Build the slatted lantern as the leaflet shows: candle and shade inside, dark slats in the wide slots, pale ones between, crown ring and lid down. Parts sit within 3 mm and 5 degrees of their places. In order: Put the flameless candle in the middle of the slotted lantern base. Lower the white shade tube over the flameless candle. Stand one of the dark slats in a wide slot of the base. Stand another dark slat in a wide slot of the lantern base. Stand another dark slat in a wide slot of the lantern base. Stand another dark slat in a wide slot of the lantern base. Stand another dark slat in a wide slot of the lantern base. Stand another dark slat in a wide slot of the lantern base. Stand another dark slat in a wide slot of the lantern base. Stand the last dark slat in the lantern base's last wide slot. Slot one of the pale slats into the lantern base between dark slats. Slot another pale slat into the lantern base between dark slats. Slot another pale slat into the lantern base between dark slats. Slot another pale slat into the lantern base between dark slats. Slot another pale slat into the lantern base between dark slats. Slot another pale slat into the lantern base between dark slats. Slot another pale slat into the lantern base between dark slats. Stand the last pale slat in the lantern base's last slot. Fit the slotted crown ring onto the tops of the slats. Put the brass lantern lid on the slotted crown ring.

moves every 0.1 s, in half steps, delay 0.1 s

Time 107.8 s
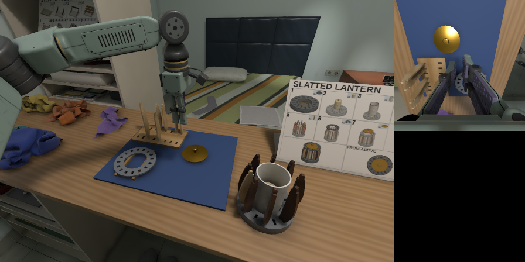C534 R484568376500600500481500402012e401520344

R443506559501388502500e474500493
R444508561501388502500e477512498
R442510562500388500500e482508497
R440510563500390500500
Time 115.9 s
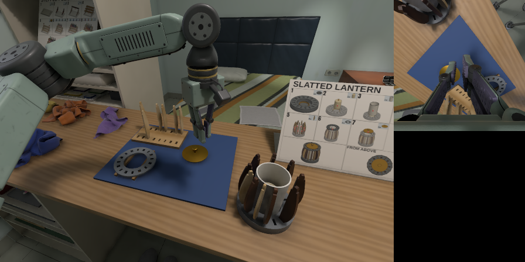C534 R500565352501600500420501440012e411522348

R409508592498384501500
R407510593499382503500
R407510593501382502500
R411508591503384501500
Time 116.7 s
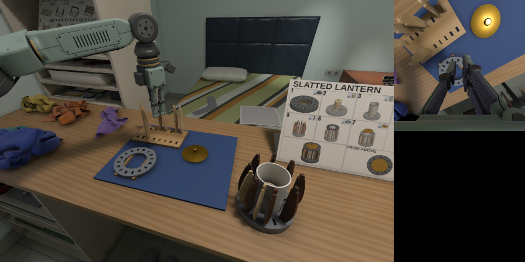C534 R461569391501600499571499430012e388521340

R429514575503440501500
R446514557503466501500
R468510536501488502500
R484506517501498502500
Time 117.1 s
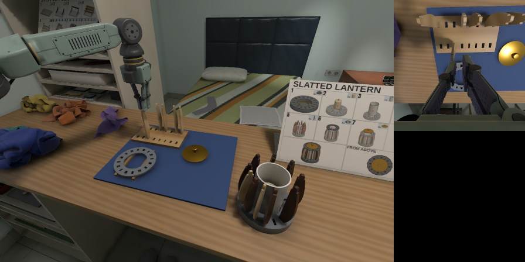C534 R446572407501600500596499472012e386522340

hold
hold
hold
R502514499
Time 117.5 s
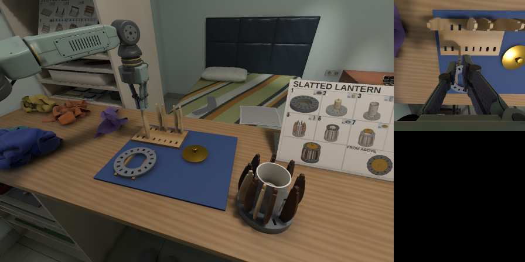C534 R444573409500600500596500473012e386523340

R502528499
R500530500
R501524502500500500488
R500514500
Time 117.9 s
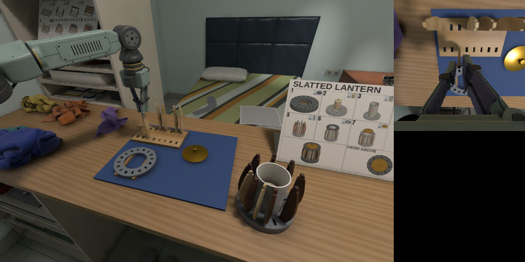C534 R444577409500600500596500473012e385524341

R500506500
R500502500
hold
hold
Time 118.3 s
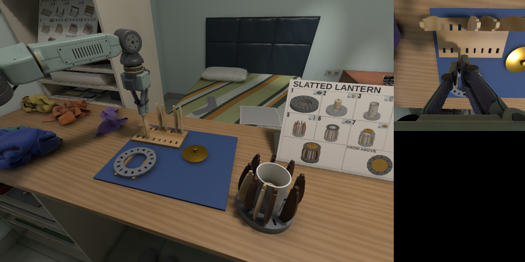C534 R444579409500600500596500473005e385525341

hold
hold
R500480500
R501460497
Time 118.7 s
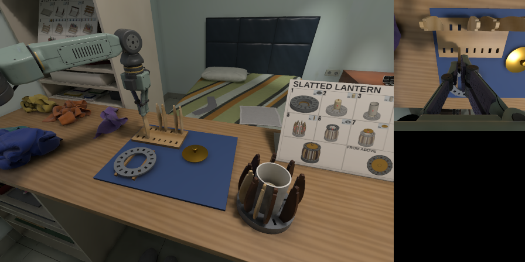C534 R444579409500600500596500473005e385525341

R507450489500502500500
R518456477500506500500
R539466450500526500500
R560474423500550500500
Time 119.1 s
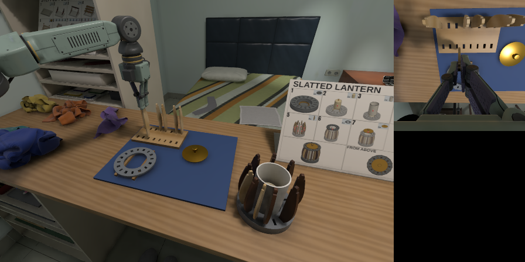C534 R447569405500600501595500469005e386521340

R573484405500578500500
R579492396497598499500
R579498392497608499500
R579500392497610499500
